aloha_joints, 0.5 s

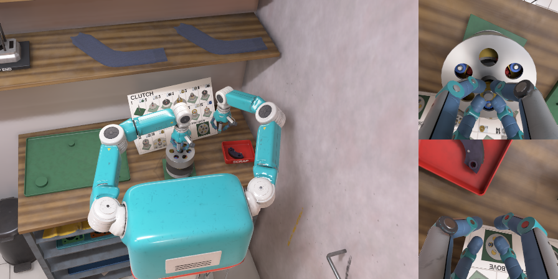R joints 105 47 -118 69 125 -66 -41, 576 -269 127, 0 1 -100, 34 94 1, 24, tips 0 -19 123, 19 0 123, 0 19 123, -19 0 123. L joints 95 15 -67 76 -89 96 -124, 436 -50 184, 0 0 -100, -91 41 0, 12, tips 0 13 123, 13 0 123, 0 -12 123, -13 0 123. Torso joints 417. Base. Camera -672 176 1555, 63 -20 -75, -21 -97 9
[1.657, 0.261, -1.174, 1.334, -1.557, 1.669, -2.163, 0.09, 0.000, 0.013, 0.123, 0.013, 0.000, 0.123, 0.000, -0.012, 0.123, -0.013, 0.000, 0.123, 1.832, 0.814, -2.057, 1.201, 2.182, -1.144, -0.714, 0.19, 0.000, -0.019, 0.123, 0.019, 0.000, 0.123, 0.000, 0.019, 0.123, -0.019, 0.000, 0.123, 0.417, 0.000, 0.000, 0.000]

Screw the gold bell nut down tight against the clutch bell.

[1.662, 0.256, -1.178, 1.323, -1.551, 1.672, -2.686, 0.00, 0.000, -0.004, 0.113, -0.011, 0.000, 0.108, 0.000, 0.010, 0.109, 0.011, 0.000, 0.108, 1.832, 0.814, -2.057, 1.202, 2.182, -1.144, -0.714, 0.20, 0.000, -0.018, 0.123, 0.018, 0.000, 0.123, 0.000, 0.019, 0.123, -0.019, 0.000, 0.123, 0.417, 0.000, 0.000, 0.000]
